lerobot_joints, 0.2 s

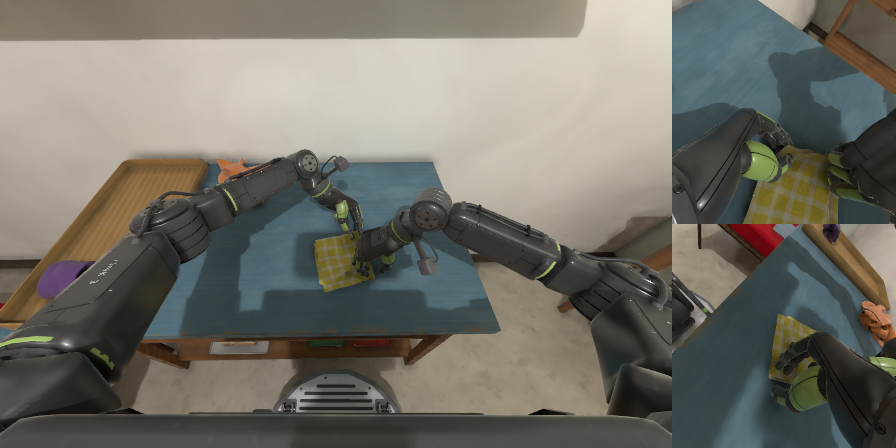R joints 51 42 -66 110 76 -69 -29, 388 -93 786, 0 -13 -99, 4 99 -13, 22, tips 15 29 124, 24 66 125, 6 65 125, -10 41 66, -22 40 59. L joints 68 11 -80 53 107 -69 11, 484 -45 796, -72 -25 -65, -63 64 45, 1, tips 15 -42 123, 23 -57 125, 7 -58 125, -10 -43 56, -22 -42 51. Torso joints 367. Base. Head 0 51. Camera 99 -1 1330, 62 0 -78, 0 -100 0
{"right_j1.pos": 51.2, "right_j2.pos": 41.9, "right_j3.pos": -66.3, "right_j4.pos": 110.0, "right_j5.pos": 75.8, "right_j6.pos": -69.2, "right_j7.pos": -29.0, "right_grip.pos": 23, "right_thumb_x.pos": 14.7, "right_thumb_y.pos": 28.7, "right_thumb_z.pos": 124.5, "right_index_x.pos": 23.6, "right_index_y.pos": 65.7, "right_index_z.pos": 125.5, "right_middle_x.pos": 6.2, "right_middle_y.pos": 65.3, "right_middle_z.pos": 125.3, "right_ring_x.pos": -10.0, "right_ring_y.pos": 40.7, "right_ring_z.pos": 65.7, "right_little_x.pos": -21.7, "right_little_y.pos": 39.6, "right_little_z.pos": 59.1, "left_j1.pos": 68.2, "left_j2.pos": 11.0, "left_j3.pos": -80.1, "left_j4.pos": 53.4, "left_j5.pos": 106.5, "left_j6.pos": -69.1, "left_j7.pos": 10.5, "left_grip.pos": 1, "left_thumb_x.pos": 15.2, "left_thumb_y.pos": -41.7, "left_thumb_z.pos": 122.5, "left_index_x.pos": 23.5, "left_index_y.pos": -57.3, "left_index_z.pos": 124.5, "left_middle_x.pos": 6.8, "left_middle_y.pos": -57.6, "left_middle_z.pos": 125.0, "left_ring_x.pos": -10.1, "left_ring_y.pos": -43.2, "left_ring_z.pos": 55.9, "left_little_x.pos": -22.0, "left_little_y.pos": -42.2, "left_little_z.pos": 50.9, "t1.pos": 367.4, "forward.pos": 0.0, "left.pos": 0.0, "turn_left.pos": 0.0, "pan.pos": 0.1, "tilt.pos": 51.5}

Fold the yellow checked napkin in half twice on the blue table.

{"right_j1.pos": 51.2, "right_j2.pos": 41.6, "right_j3.pos": -66.4, "right_j4.pos": 111.2, "right_j5.pos": 75.3, "right_j6.pos": -69.5, "right_j7.pos": -27.5, "right_grip.pos": 23, "right_thumb_x.pos": 14.8, "right_thumb_y.pos": 28.4, "right_thumb_z.pos": 124.5, "right_index_x.pos": 23.6, "right_index_y.pos": 65.8, "right_index_z.pos": 125.5, "right_middle_x.pos": 6.4, "right_middle_y.pos": 65.8, "right_middle_z.pos": 125.3, "right_ring_x.pos": -10.0, "right_ring_y.pos": 40.7, "right_ring_z.pos": 65.8, "right_little_x.pos": -21.8, "right_little_y.pos": 39.7, "right_little_z.pos": 58.4, "left_j1.pos": 68.2, "left_j2.pos": 11.0, "left_j3.pos": -80.1, "left_j4.pos": 53.3, "left_j5.pos": 106.5, "left_j6.pos": -69.1, "left_j7.pos": 10.5, "left_grip.pos": 0, "left_thumb_x.pos": 17.2, "left_thumb_y.pos": -55.8, "left_thumb_z.pos": 116.5, "left_index_x.pos": 21.8, "left_index_y.pos": -49.8, "left_index_z.pos": 121.6, "left_middle_x.pos": 5.5, "left_middle_y.pos": -49.9, "left_middle_z.pos": 121.1, "left_ring_x.pos": -10.2, "left_ring_y.pos": -43.4, "left_ring_z.pos": 55.7, "left_little_x.pos": -21.7, "left_little_y.pos": -42.2, "left_little_z.pos": 51.0, "t1.pos": 367.4, "forward.pos": 0.1, "left.pos": 0.0, "turn_left.pos": 0.0, "pan.pos": 0.1, "tilt.pos": 51.4}
